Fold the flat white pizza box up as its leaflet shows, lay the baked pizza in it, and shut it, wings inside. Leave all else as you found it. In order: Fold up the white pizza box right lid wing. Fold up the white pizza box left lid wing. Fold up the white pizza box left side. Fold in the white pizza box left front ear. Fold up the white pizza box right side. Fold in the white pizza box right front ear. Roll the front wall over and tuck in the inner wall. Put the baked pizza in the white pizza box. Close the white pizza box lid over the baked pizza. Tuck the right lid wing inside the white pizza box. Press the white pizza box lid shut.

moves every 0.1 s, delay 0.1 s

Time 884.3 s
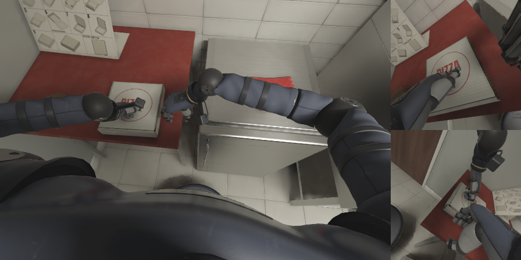C566 R485643322500600500400500505040t515519625i521574626m504574625r487575622l472577610e583588294 L439652320505597474519474405000t564405580i523420605m504416611r487421606l468431591e373571275 E511566

hold
hold
L500498499499501500500
L501495499
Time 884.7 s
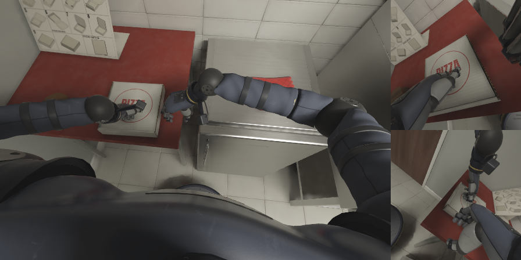C566 R485643322500600501400500505040t515519625i521574626m504574625r487575622l472577610e583588294 L439652320505597475519475405000t564405580i523420605m505416611r487421606l468431591e373571275 E511566

L501492500
L500490500
L500489500
L500489500
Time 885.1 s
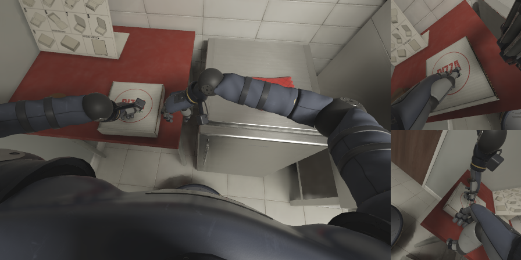C566 R485643322500600500400500505040t515519625i521574626m504574625r487575622l472577610e583588294 L439649319505597474518474405000t564405580i523420605m505416611r487421606l468431591e372569274 E511566

L500493500
hold
Lm499500500
hold
L498500500
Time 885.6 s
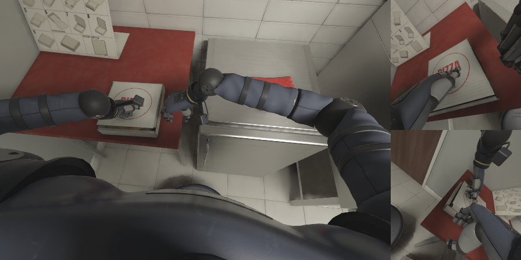C566 R485643322500600500400500505040t515519625i521574626m504574625r487575622l472577610e583588294 L439647319505597474518474405000t564405580i523420605m504416611r487421606l468431591e372568274 E511566

L490502501
R498500500500500501500 L480503501
R483503501500500507500 L475504500
R468505502501501513500 L475504500
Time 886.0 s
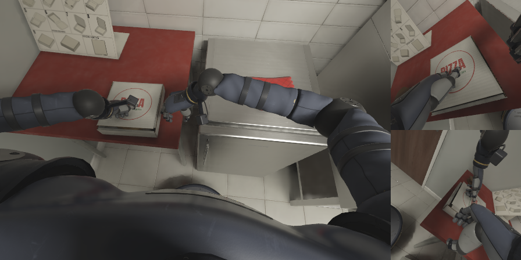C566 R484643322498600500400498505040t515519625i521574626m504574625r487575622l472577610e582588294 L434648320505596474518474405000t564405580i523420605m504416611r487421606l468431591e370565273 E511566

R462507503501501516500 L475504501m501501500
R462507503501501515500 L474504502
R467511503501501512500 L470502502
R473515502501500509500 L464499502
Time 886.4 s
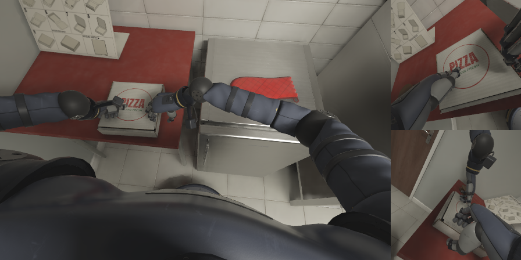C566 R466646324475597501403475506040t515519625i521574626m504574625r487575622l472577610e572598290 L421649320505596474518474405000t564405580i523420605m505417611r487421606l468431591e367554268 E511566

R482518501501500505500 L462498502m500499500
R491517500 L464500502
R497511500 L469505502
L476511502
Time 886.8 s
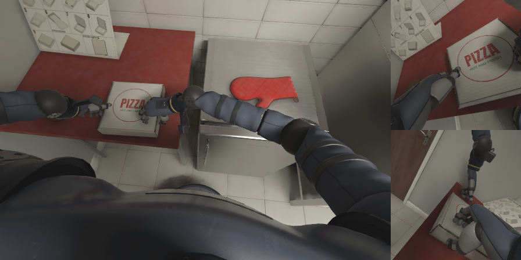C566 R461653324471596502404471506040t515519625i521574626m504574625r487575622l472577610e567602288 L406650321505596474518474405000t564405580i523420605m505416611r487421606l468431591e366545264 E511566

L487517501
R500500500 L498519501
R497500500 L504513500
R495500500 L507505500
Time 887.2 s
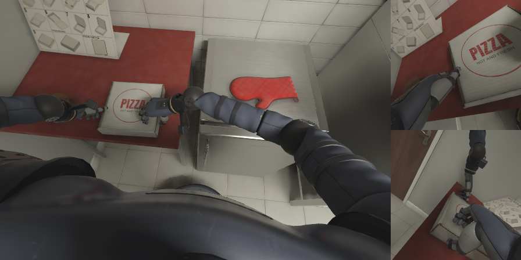C566 R460653324471596502404471506040t515519625i521574626m504574625r487575622l472577610e566602288 L403656322505596474518473405000t564405580i523420605m505416611r487421606l468431591e366549265 E511566

R493500500 L508500499
R494500500 L509499499
R496503500
R498505500 L504500500
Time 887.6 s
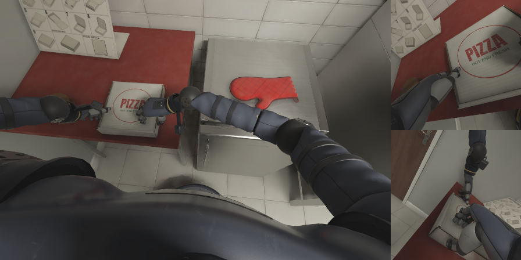C566 R458653324471596502404471506042t515517625i521574626m504574625r487575622l472577610e564602288 L405656322505597474519474405000t564405580i522419605m505416611r487421606l468431591e366550266 E511566

R499505500t500504500m500500501
Li501501500
Rt500506499m500501502
R500505500499500500500 Li502501499
Rt500507499
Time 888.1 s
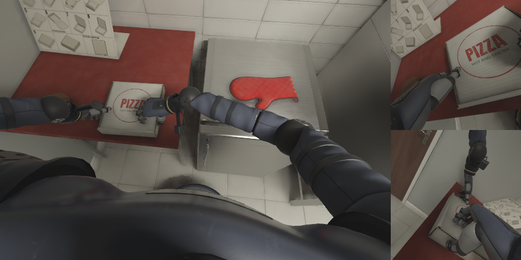C566 R457653325471596503405470505043t515516625i521574626m504573625r487575622l472577610e564602288 L405656322505597474519474405000t564405580i522419605m505416611r487421606l468431591e366550266 E511566

Rt500508499m500502502
Rt500506500i500498500m500500501r500494500l500494500 L502500500i502502500
R501503500t501510499i500495499m500499500 L499500501
R502502499t501512498i500494499m500498500e502497502 L494499501
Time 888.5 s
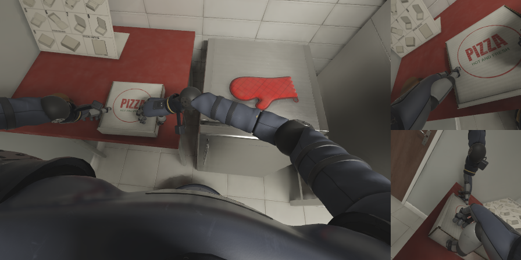C566 R458653325470595503405470506042t515516625i521573626m504574625r487572622l472573610e564602288 L405657322505597474519474405000t564405580i523419605m505416611r487421606l468431591e366550266 E511566

R504499499t501510499m500498500 L491493501
R505496499t500508499i500498500m500497500r500499500l500499500 L490486501i499500500
R505493500t500503500m500497500r500498500l500497500 L492479501
R504490500m500497500r500497500 L496477499i499499500
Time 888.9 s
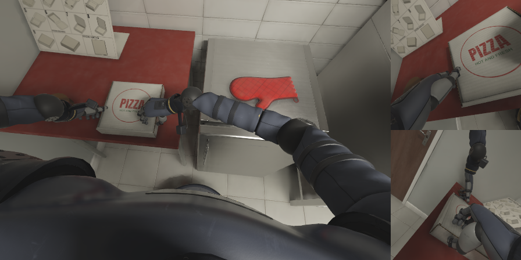C566 R459652324471596502405470506030t516525624i521569625m504572625r487568622l472570610e566601288 L402653322505596474518474405000t564405580i524421605m505416611r487421606l468431591e366544264 E511566

R503489500t500497500i500504500m500501500r500507500l500507500 L498485499
R502489500t499494500i500506500m500503500 L500495500
hold
R501498500r500502500
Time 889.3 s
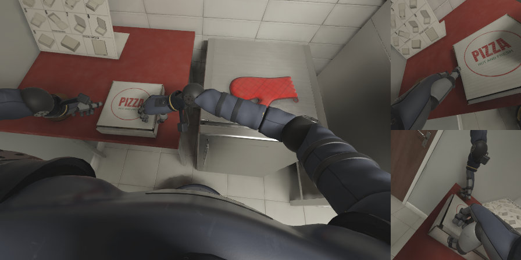C566 R460648324471596502405471506034t515523624i521572625m504572625r487573622l472575610e568600289 L401648322505597474518474405000t564405580i523420605m505416611r487421606l468431591e366541263 E511566

hold
hold
Ri500499500
Lt508508505i499497506m500499501
Lt512536523i499489516m499494506r500498503l501499503
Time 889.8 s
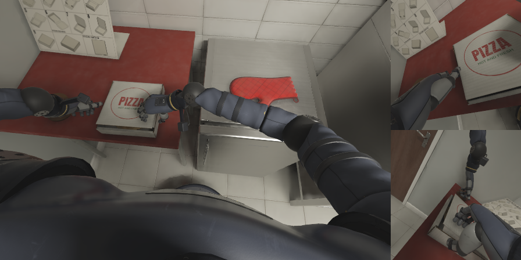C566 R461648324471596502405471506040t515520624i521575625m504574625r487575622l472577610e568600289 L401648322505596474518474405000t564405580i523420605m505416611r487421606l468431591e366541263 E511566

Lt496567539i498477517m499488510r500487512l502490511
Lt459587538i498479511m499483511r500478514l503473512
Rt500500501i500499501 Lt444572522i499486503m499485508r501480511l503468506
Lt453545505i499501502r501485504l503479501
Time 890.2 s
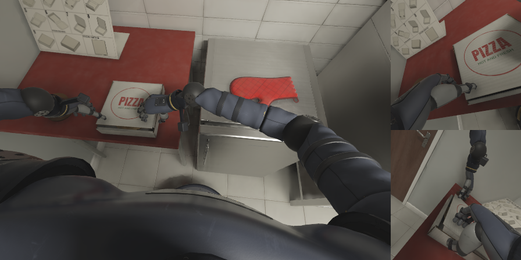C566 R461648324471596502405471506040t515519624i521574625m504574625r487575622l472577610e568600289 L401648322505596474518474405051t563466618i522397623m504403621r487408617l470419602e366541263 E511566

Lt482518498i500501501l501492499
Lt491508497m500499500r500497500l501500501
Ll501499499
R500499501 L499496501501501500500t496496500i500504501m500504500r500505500l501502501
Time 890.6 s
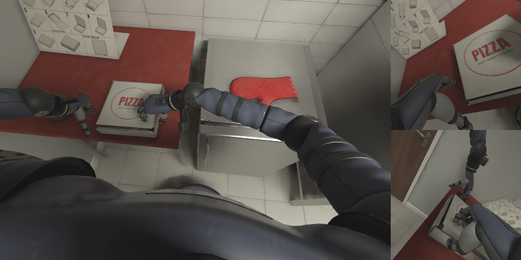C566 R461648324471596502405471506039t515519625i521574626m504574625r487575622l472577610e568600289 L401648322505596474518474405096t518510624i521395624m504394625r488393621l472397603e366541263 E511566

R500494507500501500500i500500499 L495482506503510501500t498487501i500512501m500512500r500512500l500507503
R501488513 L490466510506520501500t500483501i500511500m500512500r500512500l500507504
R501486517500501500500 L487458511507526501500t500486500i500508499m500512500r500512500
R501487517500501500500 L488458511507526501500t500487500i500508499m500512500r500512500l501507503e507459489
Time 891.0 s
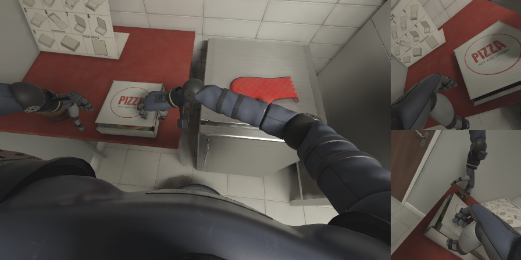C566 R461645328471596502405471507039t515519625i521573625m504574625r487575622l472577610e567598291 L398638325499598480500480402075t515497624i521408626m504405625r488405621l472403606e367529259 E511566

R501489515500501500500 L492463510506522501500t500487500i500512500m500512500r500512500l501509503
R501491513 L497469509505519500500t500491500i500512500m500512500r500512500l500511502
R501492512 L499471509504517501500t500495500i500510500m500506500r500505500l500512501e508477497
R501492515 L504466510505519501500t500498500i500505500m500505500r500505500l500509500e500494482
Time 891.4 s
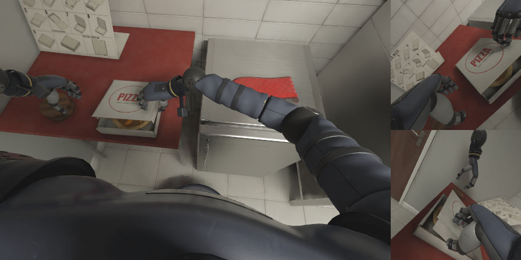C566 R461640334471596502405471508039t515519625i521574625m504574625r487575622l472577610e566595293 L394623329493599489469487406048t515483624i521420625m504420625r488420622l473415609e371516258 E511566

R501491516 L510460509506523501500i500501500m500501500r500504500e494507471
R501491517 L514457509507526500500t500501500i500502500m500502500r500501500l500500499e493513473
R502492518e495488508 L515456509507527500500t500495500i500504500m500502500r500502500l500501500
R502493520e495484510 L519462508507526501500t501483497i500510498m500505499
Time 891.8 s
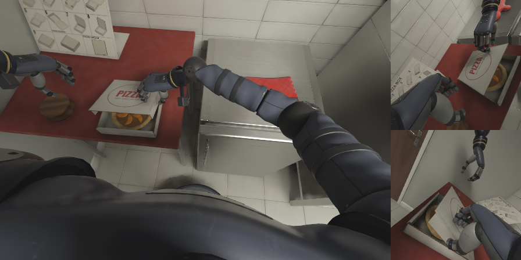C566 R462637341471596502405471508039t515519625i521574625m504574625r487575622l472577610e563591296 L399606334490599502440495420044t515483624i521424625m504423625r488423622l473421609e369520248 E511566

R502495520e494484510 L525470506507526501500t500498500i500501500m500501500
R502496520e492486508 L535483501507526501500t500504500i500497500
R502497519e491486508 L543495496507526501500
R501498518e490487506 L548504493507525501500
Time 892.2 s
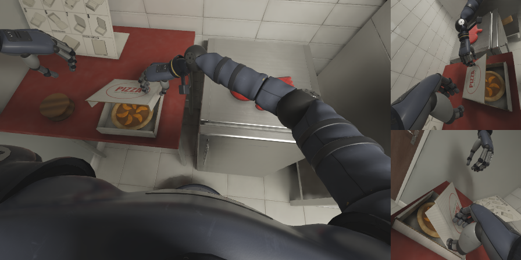C566 R462635349471596502405471508039t515519625i521574625m504574625r487575622l472577610e560586299 L408595336491599515417501445035t515477624i521427625m504425625r488425622l473422609e367524246 E511566

R502499518e489488506 L550507492507525501500
R502500518e487489505 L549508492506524501500
R502500518e485492503 L546509492506522501500
R501498511e491494501 L544510492505518500500
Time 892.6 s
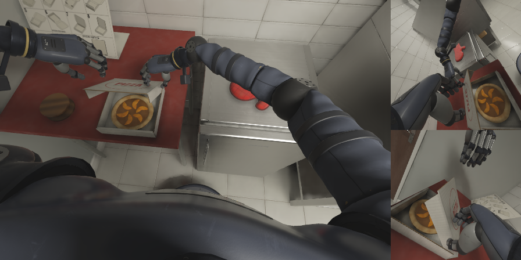C566 R463634356471596502405471508039t515519625i521574625m504574625r487575622l472577610e555581302 L429597334497596527402502479041t515481624i521425625m504425625r488425622l473422609e366532254 E511566

R500496502 L542510490504513500500
R500497497 L540510489502509500500
L538511489502506500500
L536511489501505500500
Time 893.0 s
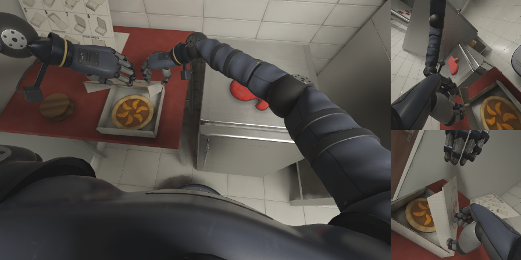C566 R463633359471596502405471508039t515519625i521574625m504574625r487575622l472577610e554580303 L450602329503595532400502501041t515481624i521425625m504424625r488425622l473422609e366546266 E511566

L533510489501504500500
L522506493501503500500
R500499500
L502500499
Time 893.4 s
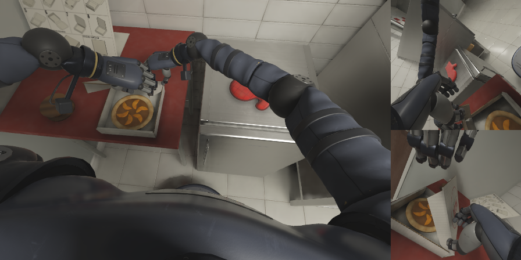C566 R463633359471596502405471508039t515519625i521574625m504574625r487575622l472577610e554580302 L461606326504594534400502506041t515481624i521425625m504424625r488425622l473422609e368554272 E511566

hold
L500501500
L500510501506500500500
L500522501512501500500
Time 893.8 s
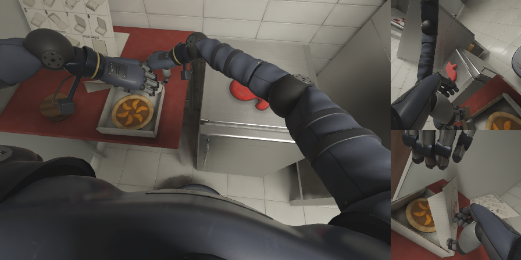C566 R463633359471596502405471508039t515519625i521574625m504574625r487575622l472577610e554579303 L461606326504594535400502507041t515481624i521425625m504424625r488425622l473422609e368554272 E511566

L501526503513502500500
L502524508510502500500
L502521514506501500500
L501519517
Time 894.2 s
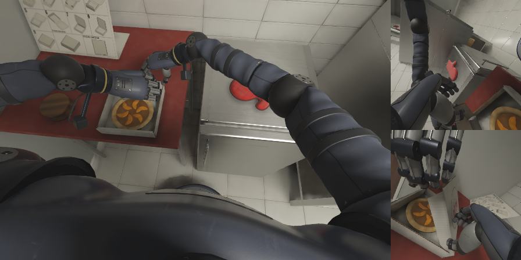C566 R463633359471596502405471508039t515519625i521574625m504574625r487575622l472577610e554579303 L462617329505587549400500509041t515481624i521425625m504424625r488425622l473422609e369558272 E511566

Ri500501501 L501517517
L502516515
L501510510
hold
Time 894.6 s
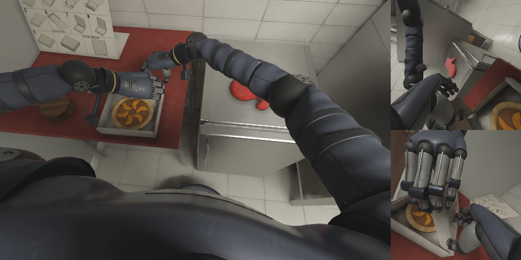C566 R463633359471596502405471508040t515519625i521575626m504574625r487575622l472577610e554579302 L462624336505586550400500509041t515481624i521425625m504424625r488425622l473422609e371564275 E511566

Ri500499499
hold
L501500500
hold
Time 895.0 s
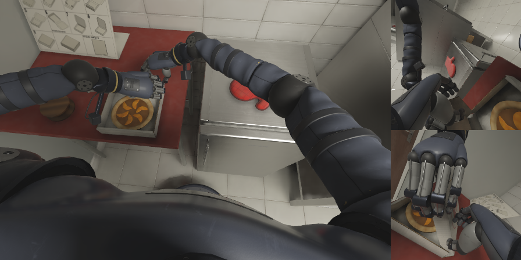C566 R463633359471596502405471508039t515519625i521574625m504574625r487575622l472577610e554579303 L462624337505586550400500509041t515481624i521425625m504424625r488425622l473422609e371564275 E511566

Lt500496500i500504500m500505500r500505500l500504500
hold
Li500504500m500505500r500505500l500504500
Lt500497500i500504500m500505500r500505500l500504500
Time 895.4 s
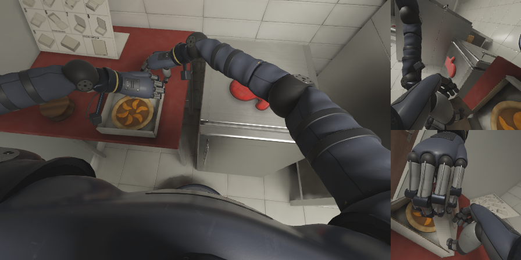C566 R463633359471596502405471508039t515519625i521574625m504574625r487575622l472577610e554579303 L462624337505586550400500509034t515478624i521429625m504429625r488429622l473426609e371564275 E511566

Li500504500m500505500r500505500l500504500
Lt500497500i500504500m500505500r500505500l500504500
Lt500497500i500504500m500505500r500505500l500505500
Lt500497500i500504500m500505500r500505500l500505500
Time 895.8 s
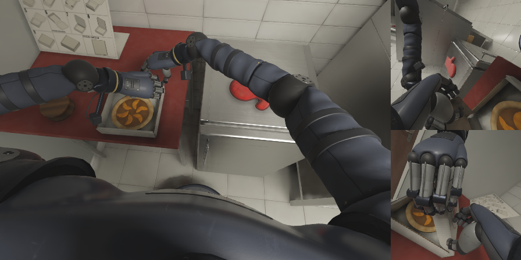C566 R463633359471596502405471508039t515519625i521574625m504574625r487575622l472577610e554579303 L462624337505586550400500509026t515475624i521433625m504435625r488435622l472431609e371564275 E511566

Lt500497500i500504500m500505500r500505500l500505500
Lt499497500i500504500m500505500r500505500l500506500
Lt499497500i500504500m500505500r500505500l500506500
Lt500496500i500504500m500505500r500505500l500506500
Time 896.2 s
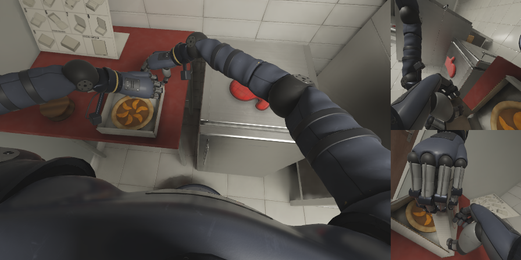C566 R463633359471596502405471508039t515519625i521574625m504574625r487575622l472577610e554579303 L462624337505586550400500509017t515472624i521438625m504441625r488441622l472438609e371564275 E511566

Lt500496500i500504500m500505500r500505500l500506500
Lt500496500i500504500m500505500r500505500l500506500
Lt500496500i500504500m500505500r500504500l500505500
Lt500496500i500504500m500501499
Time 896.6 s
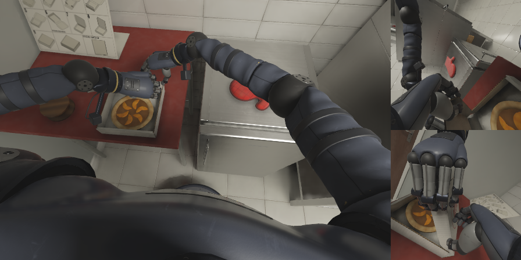C566 R463633359471596502405471508039t515519625i521574625m504574625r487575622l472577610e554579303 L462624337505586550400500509008t515468624i521442625m504446626r488446622l472444610e371564275 E511566

Lt500496500i500505500m500500499r500500499
Lt500496500i500505500
Lt500496500
Lt500499500i500502499r500499500l500501500
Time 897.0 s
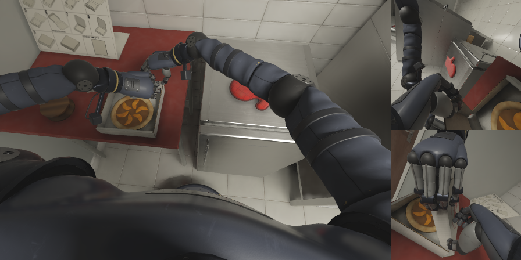C566 R463633359471596502405471508039t515519625i521574625m504574625r487575622l472577610e554579303 L462624337505586550400500509001t515463624i521447626m504447625r488447621l472447610e371564275 E511566

Lt501490497i500507497m501503499r500501500l500503500
Lt502478490i499513494m501506497
Lt504468483i498519491m501509495r500503499
Lt504470484m500508496r500503499
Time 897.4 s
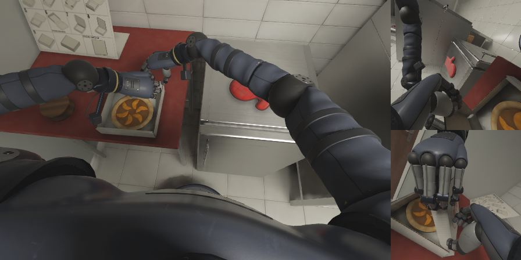C566 R463633359471596502405471508039t515519625i521574625m504574625r487575622l472577610e554579303 L462624337505586550400500509000t516461624i521448625m504448625r488448621l472450610e371564275 E511566

Lt503471485i498519491r501504498l501501500
Lm500508496
hold
Li499520491r500502499
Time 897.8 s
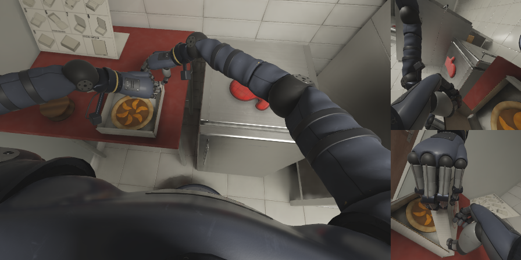C566 R463633359471596502405471508039t515519625i521574625m504574625r487575622l472577610e554579303 L462624337505586550400500509000t515460623i520447625m504448625r488449621l473451610e371564275 E511566

hold
R507500501t500505499i500496500m500496500r500495500l500496500
R525499503
R542499502500501499500t500505500m500496501
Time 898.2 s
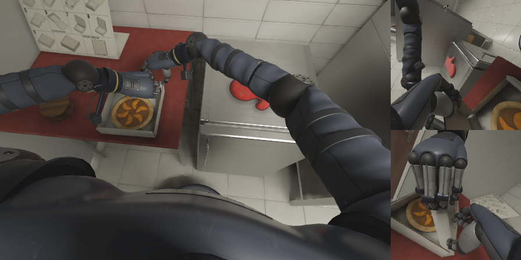C566 R464633359471596502405471508038t515520625i521573625m504573625r487574622l472576610e555580303 L462624337505586550400500509000t515460623i520448626m503448624r488449621l473451610e371564275 E511566

R549504496500501498500t501505499m500499500l500498500
R548509488500500497500t500499500m500499500e546501493
R546513480499499495500t501505499i500498500m500497499
R539514473499499493500t500499501i500500501m500499500 L500497503498500501500
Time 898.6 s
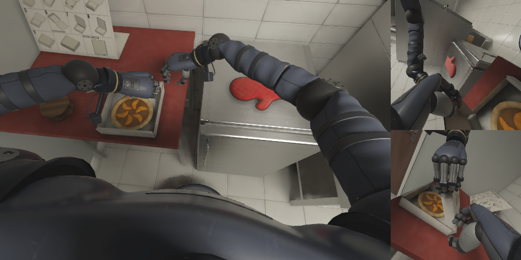C566 R483635357474596503404473508029t515526624i521570625m504570625r487570622l472572610e572581301 L462624337505586550400500509000t515460623i520448626m503448624r488449621l473451610e371564275 E511566

R524514462499500491500t500504500i500499500m500499500 L500491510493500501500
R508512454499500490500t500497500m500501500e525486497 L501485518488499502500
R494511450498500490500t500498500e512482503 L501482521486500502500
R484511451498500490500e497483508 L501482522486500501500
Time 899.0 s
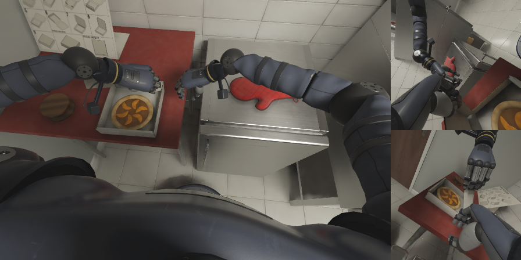C566 R494641340487599502401487508027t515527624i521568625m504568625r487570622l472572610e588576298 L462620342503592539400500508000t515460623i520448626m503448624r488449621l473451610e374567282 E511566

R475509456499500491500e485487511 L502484522486500501500
R468507465499500493500e474494512 L502486522486500502500
R459504479499500496500e465501511 L503486523486500502500
R455503490e458504510 L503487524486499502500
